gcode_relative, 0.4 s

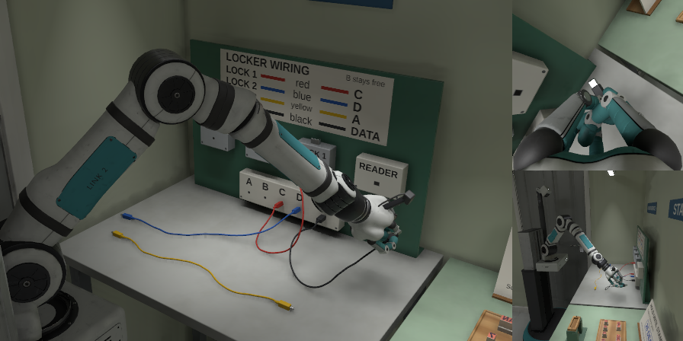R 722 -375 130, 73 -27 -62, -55 32 -78, 19, tips 0 20 121, -21 6 82, 13 10 143, -14 11 143, 11 13 100. Base. Camera -394 -711 788, 77 48 -41, 53 -85 1

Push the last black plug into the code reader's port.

G91 G1 X1.8 Y33.9 Z28.2 A3.9 B-0.1 C10.8 S4.9
